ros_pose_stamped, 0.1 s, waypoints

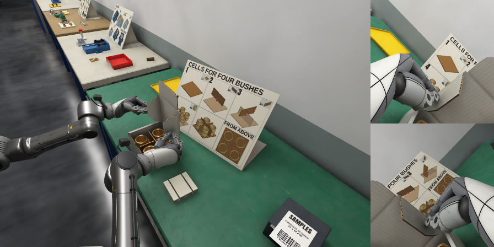R 593 -141 135, 80 57 -18, 58 -82 0, 0, tips 17 44 135, 18 56 136, 7 47 76, -11 44 67. L 638 27 135, 42 -89 -18, -91 -42 0, 0, tips 18 -48 133, 18 -57 136, 7 -49 67, -11 -47 60. Base. Camera 225 -533 624, 58 52 -63, 67 -74 0
right_pose: {position: {x: 0.5931, y: -0.1411, z: 0.1348}, orientation: {x: -0.730, y: -0.233, z: -0.612, w: 0.195}}
right_gripper: {position: 0.0000}
right_thumb: {thumb_x: 0.0174, thumb_y: 0.0444, thumb_z: 0.1349}
right_index: {index_x: 0.0180, index_y: 0.0562, index_z: 0.1358}
right_middle: {middle_x: 0.0068, middle_y: 0.0471, middle_z: 0.0758}
right_ring: {ring_x: -0.0107, ring_y: 0.0444, ring_z: 0.0672}
left_pose: {position: {x: 0.6381, y: 0.0270, z: 0.1355}, orientation: {x: 0.647, y: -0.412, z: 0.542, w: 0.344}}
left_gripper: {position: 0.0000}
left_thumb: {thumb_x: 0.0181, thumb_y: -0.0475, thumb_z: 0.1333}
left_index: {index_x: 0.0177, index_y: -0.0567, index_z: 0.1360}
left_middle: {middle_x: 0.0071, middle_y: -0.0489, middle_z: 0.0675}
left_ring: {ring_x: -0.0107, ring_y: -0.0470, ring_z: 0.0603}
base: {forward: 0.0000, left: 0.0000, turn_left: 0.000}

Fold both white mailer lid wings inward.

right_pose: {position: {x: 0.5960, y: -0.1412, z: 0.1368}, orientation: {x: -0.724, y: -0.252, z: -0.606, w: 0.211}}
right_thumb: {thumb_x: 0.0165, thumb_y: 0.0417, thumb_z: 0.1348}
right_index: {index_x: 0.0172, index_y: 0.0590, index_z: 0.1368}
right_middle: {middle_x: 0.0068, middle_y: 0.0471, middle_z: 0.0773}
right_ring: {ring_x: -0.0107, ring_y: 0.0439, ring_z: 0.0689}
left_pose: {position: {x: 0.6409, y: 0.0273, z: 0.1375}, orientation: {x: 0.635, y: -0.431, z: 0.532, w: 0.359}}
left_gripper: {position: 0.0011}
left_thumb: {thumb_x: 0.0191, thumb_y: -0.0656, thumb_z: 0.1243}
left_index: {index_x: 0.0217, index_y: -0.0347, index_z: 0.1260}
left_middle: {middle_x: 0.0071, middle_y: -0.0476, middle_z: 0.0686}
left_ring: {ring_x: -0.0107, ring_y: -0.0460, ring_z: 0.0623}
base: {forward: 0.0002, left: 0.0003, turn_left: 0.000}
